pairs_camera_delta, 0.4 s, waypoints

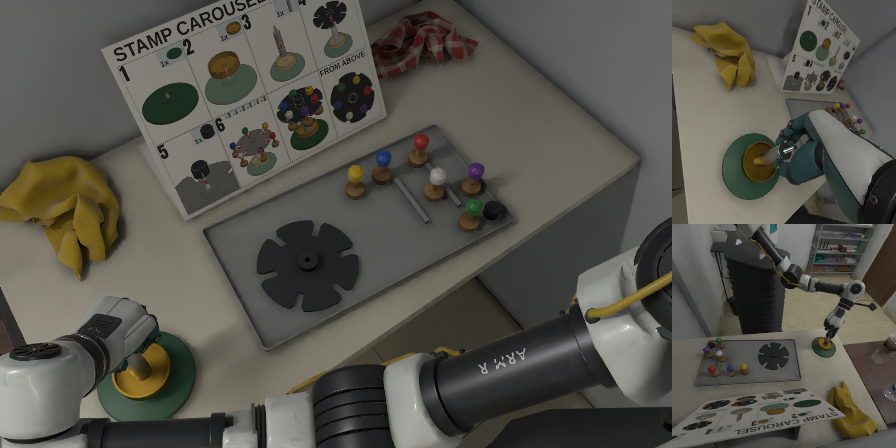R -272 162 789, -2 52 86, 21 -84 51, 18, tips 13 30 124, 24 63 125, 6 64 125, -10 40 63, -21 39 56. Base. Camera 885, 2 -52 -85

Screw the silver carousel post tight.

position x=-1 y=+1 z=+3 rotation rx=-0.5 ry=+10.2 rz=+17.1 grip=-16 thumb thumb_x=+7 thumb_y=+18 thumb_z=-5 index index_x=-1 index_y=-9 index_z=-2 middle middle_x=+0 middle_y=-9 middle_z=-3 ring ring_x=+0 ring_y=+0 ring_z=-4 little little_x=+0 little_y=+0 little_z=-3 | base forward=+0 left=+0 turn_left=+0.0
